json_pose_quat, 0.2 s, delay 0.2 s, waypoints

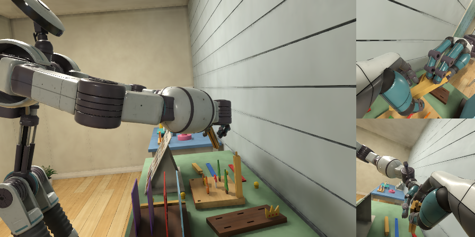R 728 -4 1077, -11 70 -70, 28 70 66, 19, tips 22 37 153, 30 77 155, 5 76 154. L 753 46 1032, -31 -67 -67, -89 45 -3, 47, tips 21 -25 153, 29 -91 155, 6 -92 155. Base. Camera 555 -1224 1252, 4 99 -11, 100 -5 -9
{"right": {"position": [0.728, -0.004, 1.077], "rotation": [0.104, -0.112, -0.916, -0.372], "gripper": 0.019, "thumb": [0.022, 0.037, 0.153], "index": [0.030, 0.077, 0.155], "middle": [0.005, 0.076, 0.154]}, "left": {"position": [0.753, 0.046, 1.032], "rotation": [0.336, 0.474, -0.782, 0.224], "gripper": 0.047, "thumb": [0.021, -0.025, 0.153], "index": [0.029, -0.091, 0.155], "middle": [0.006, -0.092, 0.155]}, "base": [0.000, 0.000, 0.000]}

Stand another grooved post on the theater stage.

{"right": {"position": [0.728, -0.004, 1.078], "gripper": 0.004, "thumb": [0.023, 0.053, 0.148], "index": [0.030, 0.066, 0.152], "middle": [0.006, 0.071, 0.152]}, "left": {"position": [0.754, 0.050, 1.037], "rotation": [0.335, 0.477, -0.781, 0.223], "gripper": 0.050, "thumb": [0.022, -0.023, 0.153], "index": [0.029, -0.093, 0.155], "middle": [0.006, -0.094, 0.155]}}
